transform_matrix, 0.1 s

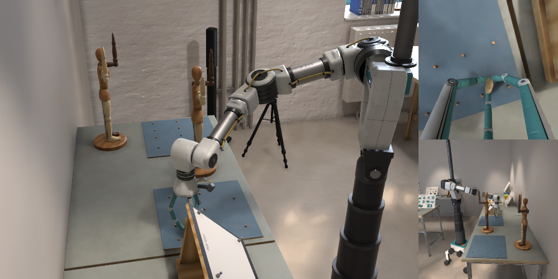R 597 172 15, 1 1 -100, 50 87 1, 14, tips 0 -11 200, 13 7 200, -12 7 200. Base. Camera 286 1457 1050, 16 -87 -47, -98 -18 0
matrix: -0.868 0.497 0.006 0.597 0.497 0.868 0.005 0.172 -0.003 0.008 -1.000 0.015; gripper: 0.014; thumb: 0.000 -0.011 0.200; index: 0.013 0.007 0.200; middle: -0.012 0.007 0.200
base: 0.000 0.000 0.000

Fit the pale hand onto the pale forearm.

matrix: -0.868 0.496 0.006 0.597 0.496 0.868 0.006 0.172 -0.003 0.008 -1.000 0.015; gripper: 0.000; thumb: 0.000 -0.008 0.199; index: 0.009 0.005 0.198; middle: -0.009 0.005 0.198
